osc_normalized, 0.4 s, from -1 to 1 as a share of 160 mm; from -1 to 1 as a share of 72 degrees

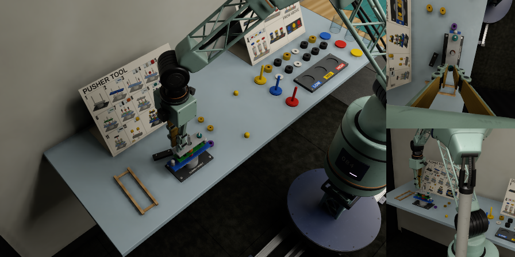R 705 -420 169, 0 0 -100, 0 100 0, 18. Base. Camera 1187 209 1197, -42 -48 -77, -75 66 0

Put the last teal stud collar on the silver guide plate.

[0.000, 0.002, -0.020, 0.000, 0.000, 0.000, 1.00, 0.000, 0.000, 0.000]
